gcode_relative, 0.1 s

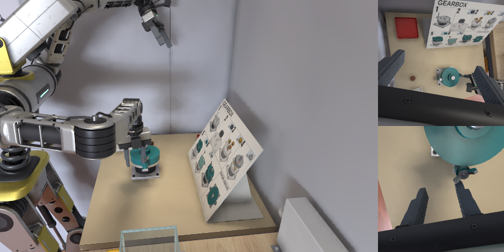R 392 -51 107, 0 0 -100, 96 28 0, 44. L 520 240 474, 45 -36 -81, -32 -92 24, 110. Base. Camera 455 -898 655, 13 89 -43, 99 -14 3

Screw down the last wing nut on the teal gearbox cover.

T1 G91 G1 X-2.6 Y9.0 Z0.0 A0.0 B0.2 C0.3 S43.8
